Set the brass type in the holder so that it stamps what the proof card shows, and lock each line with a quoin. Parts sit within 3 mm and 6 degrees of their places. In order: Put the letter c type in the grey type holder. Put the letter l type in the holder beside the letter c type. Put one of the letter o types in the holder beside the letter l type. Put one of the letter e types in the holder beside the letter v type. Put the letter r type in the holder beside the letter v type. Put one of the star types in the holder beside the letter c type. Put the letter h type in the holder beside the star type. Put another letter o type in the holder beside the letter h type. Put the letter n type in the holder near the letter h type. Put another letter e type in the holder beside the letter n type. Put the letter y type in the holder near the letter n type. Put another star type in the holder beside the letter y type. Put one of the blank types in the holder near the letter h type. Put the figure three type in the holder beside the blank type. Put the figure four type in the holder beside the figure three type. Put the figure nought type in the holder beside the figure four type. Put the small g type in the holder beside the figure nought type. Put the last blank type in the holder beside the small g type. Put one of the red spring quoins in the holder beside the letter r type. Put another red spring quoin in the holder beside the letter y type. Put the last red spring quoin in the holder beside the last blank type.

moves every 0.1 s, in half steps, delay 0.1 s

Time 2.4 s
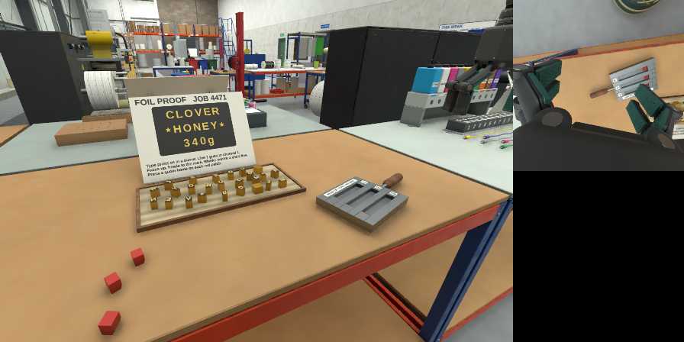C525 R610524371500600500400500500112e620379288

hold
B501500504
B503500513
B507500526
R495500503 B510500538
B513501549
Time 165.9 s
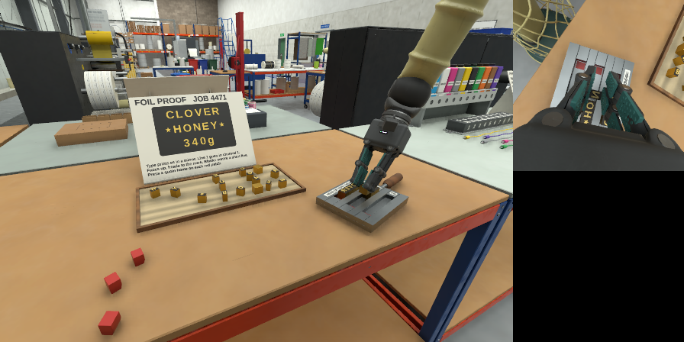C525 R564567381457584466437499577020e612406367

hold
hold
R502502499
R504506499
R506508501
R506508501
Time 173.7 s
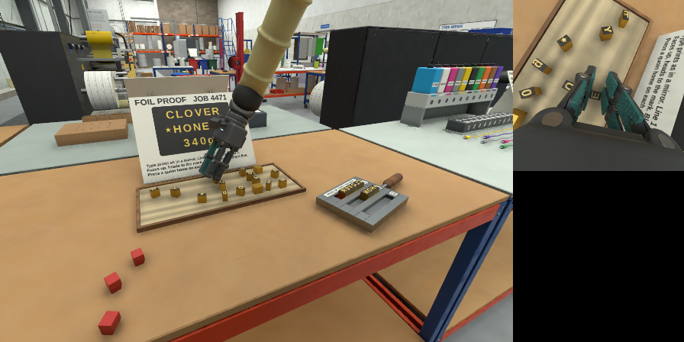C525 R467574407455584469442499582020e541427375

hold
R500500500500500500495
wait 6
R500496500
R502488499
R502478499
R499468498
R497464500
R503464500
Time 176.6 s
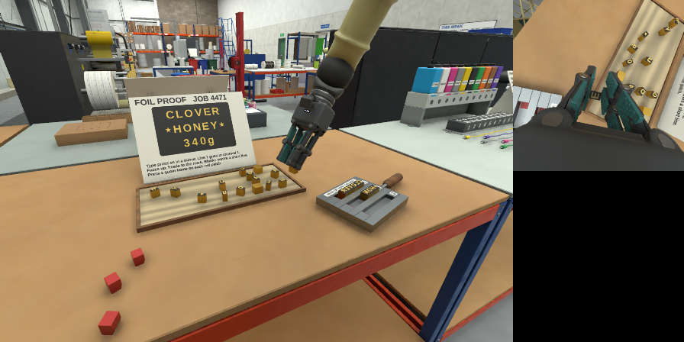C525 R525557389456584468439499579020e589401367

R589506473
R584508473
R580508474499498498500
R572508477500496497500
R566510479
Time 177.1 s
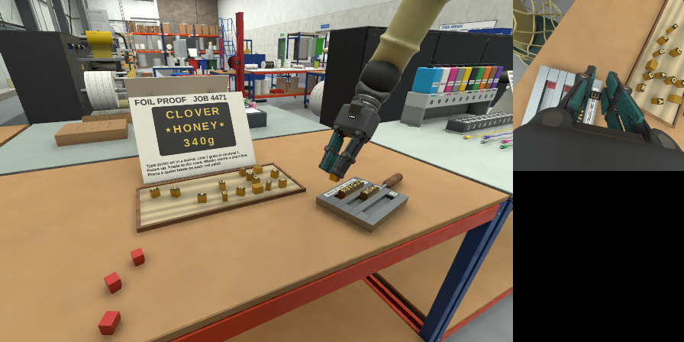C525 R549559382457584466438499578020e604400364

R559514482499498498500
R549518486
R529522492
R509524496
R500522500
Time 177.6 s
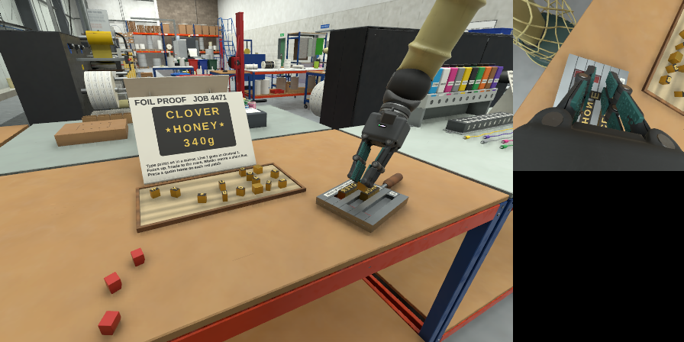C525 R561564378457584465437500577020e610403365

R498516501
R500508500
hold
hold
hold
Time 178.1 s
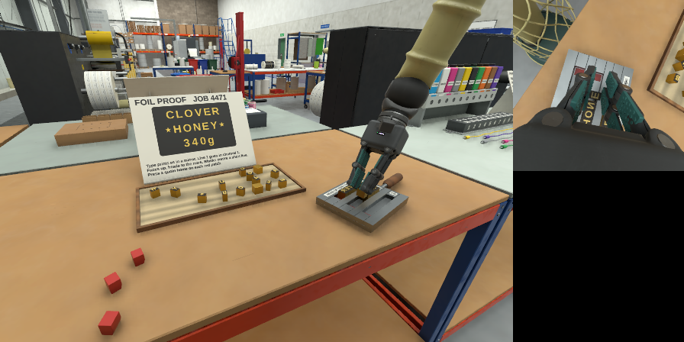C525 R561567378458584466437500577020e610405367

hold
hold
R501504502
R504508502
R505508504
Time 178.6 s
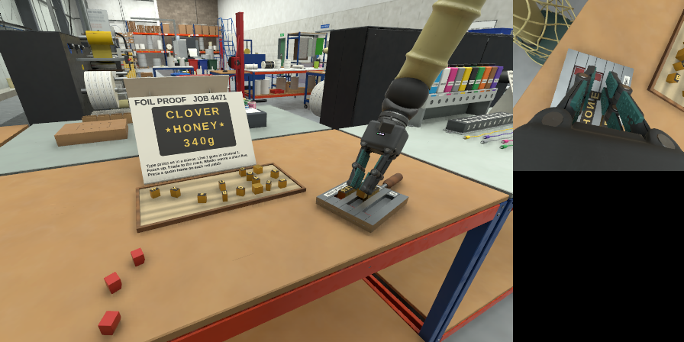C525 R561568379458584465437500577020e611406368

R502508503
R500508500
R499508498
R500506500
R500506500
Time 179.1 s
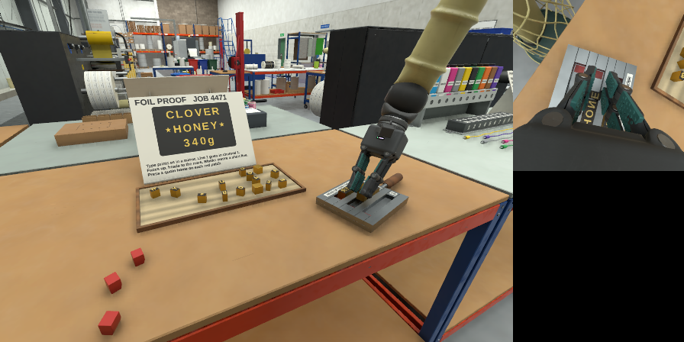C525 R562570379458584465437500577020e611408369

R500506500
R501506502
R501504502
R500502500
R500502500
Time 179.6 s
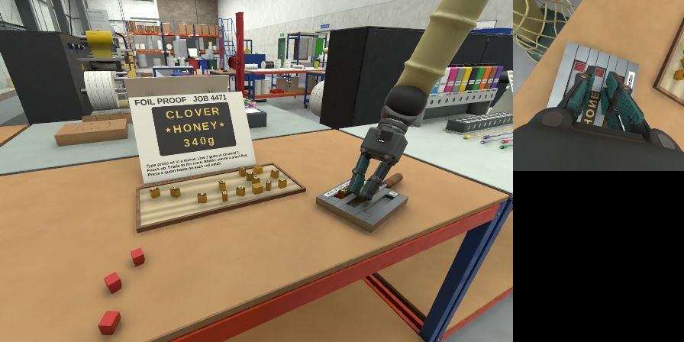C525 R562572379458584465437500577020e611409370

hold
hold
R499502498500500500515
R499502498500500500508
hold
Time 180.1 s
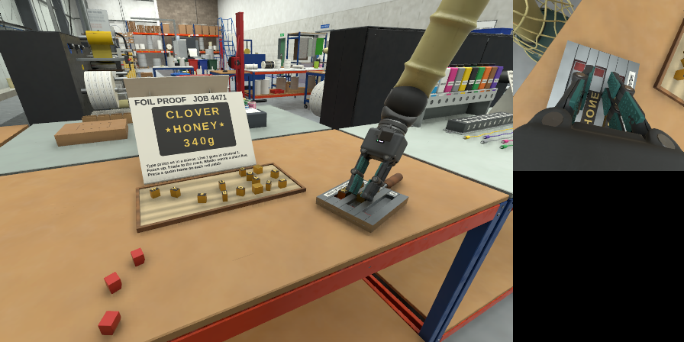C525 R562572379458584465437500577033e611410370

hold
R497498500
R500490500
R500480500
R499466498
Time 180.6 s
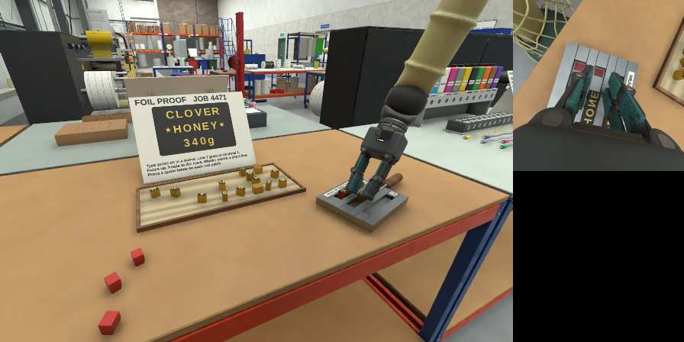C525 R562570380458584465437500577028e611408369

R498466497
R498480497
hold
hold
R478494501500498500500
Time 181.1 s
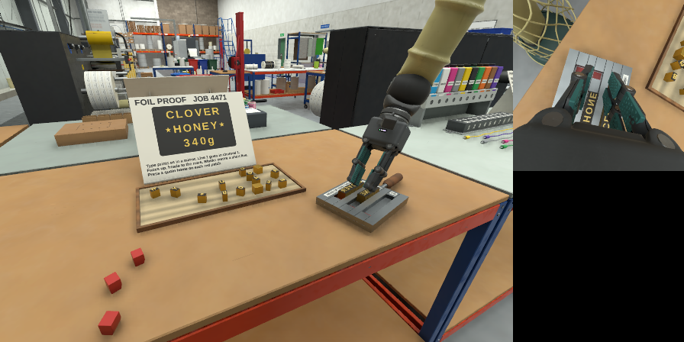C525 R562566379458584466437500577028e610404366

R456486500500496500500
R441484503502494499500
R433486507502492499500
R428488506500492500500
R424488504498492501500
